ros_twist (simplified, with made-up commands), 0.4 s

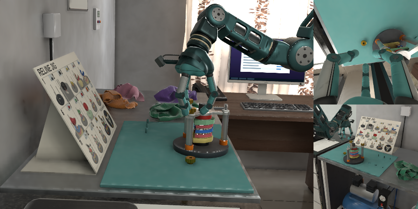R 560 126 160, 0 -1 -100, -62 -78 1, 40, tips 0 -29 153, 24 14 152, -24 14 153. Base. Camera 636 1129 400, 2 -97 -23, -100 -3 3

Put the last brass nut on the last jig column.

twist: {linear: {x: -0.002, y: 0.016, z: -0.186}, angular: {x: 0.00, y: 0.00, z: 0.15}}
gripper: {position: 0.040}
thumb: {thumb_x: 0.000, thumb_y: 0.000, thumb_z: 0.000}
index: {index_x: 0.000, index_y: 0.000, index_z: 0.000}
middle: {middle_x: 0.000, middle_y: 0.000, middle_z: 0.000}
cmd_vel: {linear: {x: 0.000, y: 0.000}, angular: {z: 0.000}}
